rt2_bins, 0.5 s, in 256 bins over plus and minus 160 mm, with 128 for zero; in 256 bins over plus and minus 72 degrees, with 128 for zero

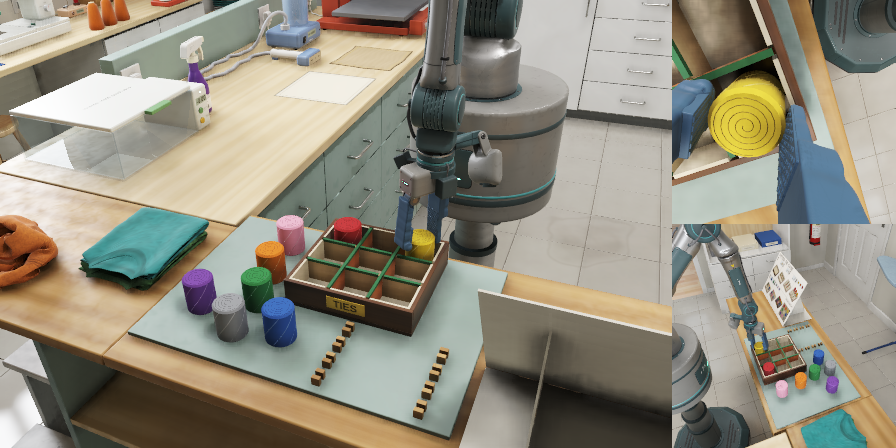R 392 141 81, 0 0 -100, -95 30 0, 51. Base. Camera 1172 685 703, -59 -60 -53, -70 72 -4

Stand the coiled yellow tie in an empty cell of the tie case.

0 128 128 123 128 128 128 132 128 128 128
